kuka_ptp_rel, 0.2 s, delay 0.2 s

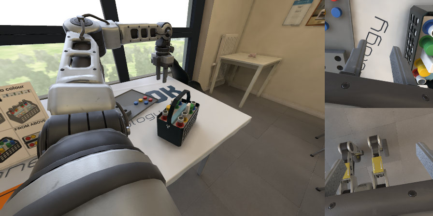R joints 107 49 -70 112 -65 115 -109, 351 -198 1047, 0 0 -100, 0 -100 0, 110. L joints -14 114 12 78 -70 92 5, 379 552 977, -2 5 -100, 19 -98 -5, 38. Torso joints 302. Base. Head 58 36. Camera 86 74 1191, 43 69 -59, 85 -53 0

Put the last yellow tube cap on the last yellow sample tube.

R: PTP_REL {A1 -0.11, A2 0.13, A3 -0.02, A4 0.06, A5 -0.09, A6 -0.07, A7 -0.12}
L: PTP_REL {A1 14.60, A2 -5.05, A3 -13.10, A4 -0.69, A5 -5.24, A6 -2.84, A7 -1.36}
